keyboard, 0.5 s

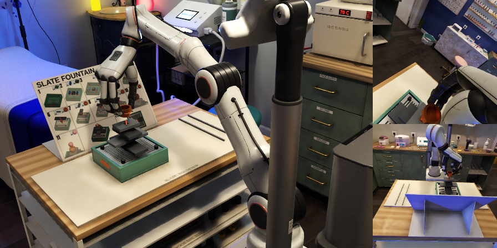R -229 526 1236, 3 100 -3, -63 0 -78, 36, tips 21 35 176, 34 93 178, 9 92 178, -14 61 79, -31 59 72. Base. Camera 740, -2 43 90, 100 5 0

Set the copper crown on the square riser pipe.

> a3 f5 s2 q1 x15
